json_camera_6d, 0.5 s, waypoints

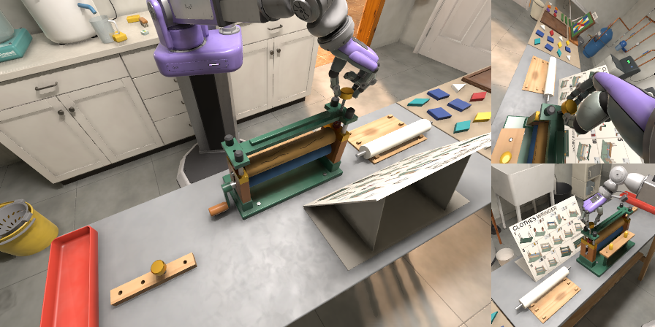R 242 -173 527, 7 65 76, 100 -4 -6, 24, tips 14 27 122, 24 67 123, 6 66 122, -8 28 64, -17 31 56. Base. Camera 586, -7 -65 -76
{"arm": {"position": [0.242, -0.173, 0.527], "rotation": [0.014, -0.761, 0.649, 0.997, -0.037, -0.064], "gripper": 0.024, "thumb": [0.014, 0.027, 0.122], "index": [0.024, 0.067, 0.123], "middle": [0.006, 0.066, 0.122], "ring": [-0.008, 0.028, 0.064], "little": [-0.017, 0.031, 0.056]}, "base": [0.000, 0.000, 0.000]}

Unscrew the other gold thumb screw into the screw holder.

{"arm": {"position": [0.242, -0.175, 0.525], "rotation": [-0.266, -0.721, 0.640, 0.961, -0.250, 0.118], "gripper": 0.009, "thumb": [0.018, 0.050, 0.114], "index": [0.022, 0.054, 0.120], "middle": [0.006, 0.055, 0.118], "ring": [-0.008, 0.029, 0.063], "little": [-0.017, 0.031, 0.057]}, "base": [0.000, 0.000, 0.000]}
